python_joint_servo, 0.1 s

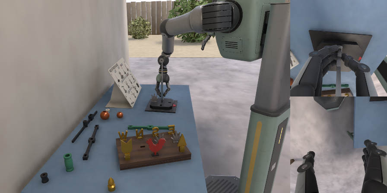R joints 134 61 -130 115 -81 17 97, 459 -372 353, 0 0 -100, 76 65 0, 126, tips 0 -75 145, 23 74 147, 0 74 147, -23 74 147. L joints 84 -10 -133 49 -62 23 -168, 569 35 69, -11 14 -99, -79 -61 0, 6, tips 0 14 145, 23 -10 147, 0 -10 147, -23 -10 147. Torso joints 805. Base. Camera -440 1050 609, 71 -60 -36, -65 -76 -2
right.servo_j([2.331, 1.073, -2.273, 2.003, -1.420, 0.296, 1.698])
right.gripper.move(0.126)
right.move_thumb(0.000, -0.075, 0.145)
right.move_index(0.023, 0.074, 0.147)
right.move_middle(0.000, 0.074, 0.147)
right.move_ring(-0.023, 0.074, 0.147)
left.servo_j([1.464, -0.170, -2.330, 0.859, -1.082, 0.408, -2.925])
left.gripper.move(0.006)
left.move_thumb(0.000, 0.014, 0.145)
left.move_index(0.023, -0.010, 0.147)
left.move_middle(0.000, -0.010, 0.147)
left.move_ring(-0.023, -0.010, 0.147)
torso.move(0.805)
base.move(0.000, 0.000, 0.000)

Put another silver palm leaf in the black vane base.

right.servo_j([2.330, 1.073, -2.273, 2.002, -1.420, 0.296, 1.698])
left.servo_j([1.462, -0.171, -2.331, 0.856, -1.081, 0.408, -2.926])
left.gripper.move(0.007)
left.move_ring(-0.023, -0.011, 0.146)
